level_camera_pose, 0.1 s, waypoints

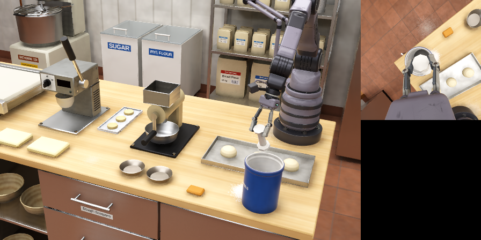R 253 624 1180, -28 92 -26, -71 -2 70, 35. Camera 1801, 1 45 89, 100 -2 0
R563656545472592474429498570035

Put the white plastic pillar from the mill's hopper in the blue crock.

R568657542478594475425500566000
